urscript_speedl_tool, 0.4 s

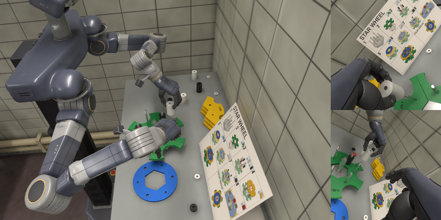R -46 659 535, 9 98 20, 41 -21 88, 96, tips 15 -12 123, 24 106 124, 6 106 126, -10 40 66, -21 39 60. L -33 727 792, 0 100 0, -95 0 32, 25, tips 16 -25 124, 24 -65 126, 6 -64 126, -10 -43 56, -22 -41 51. Base. Camera 974, -5 69 72, 100 7 0

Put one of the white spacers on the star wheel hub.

speedl(in_tool([0.000, 0.001, 0.000, 0.00, 0.00, 0.00]), a=5) # right
rq_move(0) # right
set_thumb([0.000, 0.000, 0.000]) # right
set_index([0.000, 0.000, 0.000]) # right
set_middle([0.000, 0.000, 0.000]) # right
set_ring([0.000, 0.000, 0.000]) # right
set_little([0.000, 0.000, 0.000]) # right
speedl(in_tool([0.011, 0.003, 0.031, -0.01, 0.01, 0.06]), a=5) # left
rq_move(228) # left
set_thumb([-0.004, -0.001, -0.001]) # left
set_index([0.000, 0.000, 0.000]) # left
set_middle([0.000, 0.000, 0.000]) # left
set_ring([0.000, 0.000, 0.000]) # left
set_little([0.000, 0.000, 0.000]) # left
set_base([0.000, 0.000, 0.000])
